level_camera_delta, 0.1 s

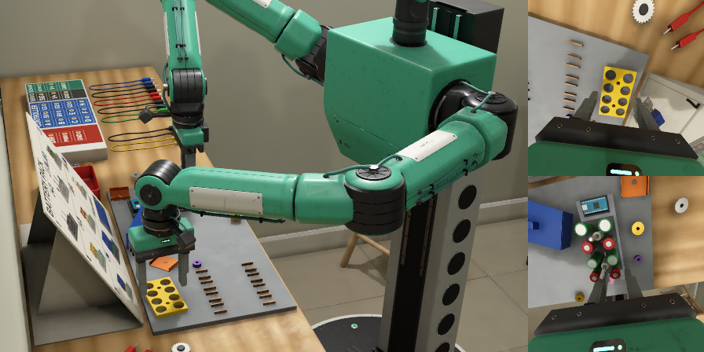R -146 835 1604, 0 100 0, -31 0 95, 32. L -161 870 1221, 0 100 0, -91 0 -42, 66. Camera 1767, 1 46 89, 100 -3 0

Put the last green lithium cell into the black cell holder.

R500500500500500500498 L498511501500499500509
